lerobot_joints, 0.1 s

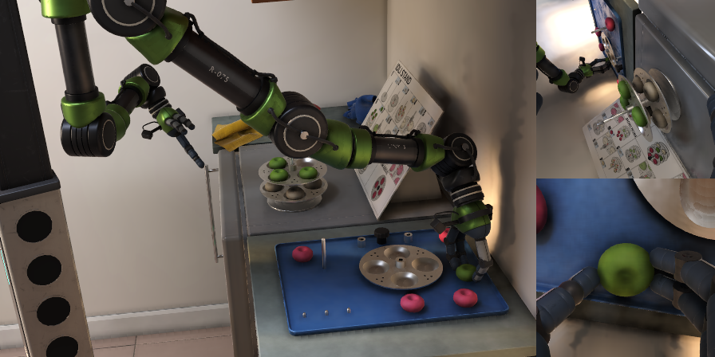R joints 10 39 37 -41 -75 -85, 658 -396 879, 0 1 -100, 7 100 1, 38, tips 0 -29 146, 12 26 147, -12 26 147. L joints 52 -9 107 34 -106 -136, 345 298 986, 18 -92 -35, 30 39 -87, 126, tips 0 75 145, 12 -74 147, -12 -74 147. Torso joints 747. Base. Camera -230 -1378 1704, 38 82 -42, 89 -45 -7
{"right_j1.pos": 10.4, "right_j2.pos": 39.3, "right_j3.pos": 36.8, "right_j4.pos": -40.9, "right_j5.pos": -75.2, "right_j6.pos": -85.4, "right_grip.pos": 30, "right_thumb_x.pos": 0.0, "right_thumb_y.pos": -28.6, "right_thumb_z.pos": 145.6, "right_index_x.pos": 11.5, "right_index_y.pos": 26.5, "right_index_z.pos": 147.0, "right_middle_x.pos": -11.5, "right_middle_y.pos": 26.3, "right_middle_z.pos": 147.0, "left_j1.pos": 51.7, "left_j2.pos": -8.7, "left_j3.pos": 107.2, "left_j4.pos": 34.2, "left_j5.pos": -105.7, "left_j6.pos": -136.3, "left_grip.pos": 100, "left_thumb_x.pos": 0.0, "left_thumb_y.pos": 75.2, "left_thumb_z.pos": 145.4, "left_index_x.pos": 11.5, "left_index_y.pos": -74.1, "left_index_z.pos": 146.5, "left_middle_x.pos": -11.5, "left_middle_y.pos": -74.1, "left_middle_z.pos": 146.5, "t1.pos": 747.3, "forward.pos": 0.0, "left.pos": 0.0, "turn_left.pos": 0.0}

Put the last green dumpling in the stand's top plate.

{"right_j1.pos": 10.3, "right_j2.pos": 38.5, "right_j3.pos": 38.9, "right_j4.pos": -40.7, "right_j5.pos": -76.3, "right_j6.pos": -86.2, "right_grip.pos": 18, "right_thumb_x.pos": 0.0, "right_thumb_y.pos": -23.6, "right_thumb_z.pos": 144.6, "right_index_x.pos": 11.5, "right_index_y.pos": 23.7, "right_index_z.pos": 146.0, "right_middle_x.pos": -11.5, "right_middle_y.pos": 22.3, "right_middle_z.pos": 145.8, "left_j1.pos": 51.7, "left_j2.pos": -8.7, "left_j3.pos": 107.2, "left_j4.pos": 34.2, "left_j5.pos": -105.7, "left_j6.pos": -136.4, "left_grip.pos": 100, "left_thumb_x.pos": 0.0, "left_thumb_y.pos": 75.2, "left_thumb_z.pos": 145.4, "left_index_x.pos": 11.5, "left_index_y.pos": -74.1, "left_index_z.pos": 146.5, "left_middle_x.pos": -11.5, "left_middle_y.pos": -74.1, "left_middle_z.pos": 146.5, "t1.pos": 747.3, "forward.pos": 0.0, "left.pos": 0.0, "turn_left.pos": 0.0}
